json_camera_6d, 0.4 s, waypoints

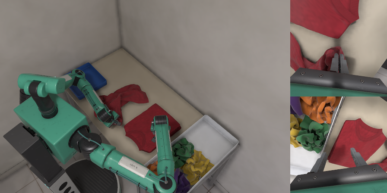R 96 237 1502, 5 47 88, -96 -21 16, 70. L -204 189 1736, 29 33 90, -64 76 -7, 3. Base. Camera 1543, 0 -61 -79
{"right": {"position": [0.096, 0.237, 1.502], "rotation": [-0.262, 0.858, -0.442, -0.964, -0.211, 0.162], "gripper": 0.070}, "left": {"position": [-0.204, 0.189, 1.736], "rotation": [0.709, 0.558, -0.432, -0.642, 0.764, -0.067], "gripper": 0.003}, "base": [0.000, 0.000, 0.000]}

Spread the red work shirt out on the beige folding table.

{"right": {"position": [0.095, 0.236, 1.503], "rotation": [-0.262, 0.858, -0.442, -0.964, -0.211, 0.161], "gripper": 0.070}, "left": {"position": [-0.205, 0.191, 1.738], "rotation": [0.713, 0.553, -0.431, -0.638, 0.767, -0.071], "gripper": 0.000}, "base": [0.000, 0.001, 0.001]}
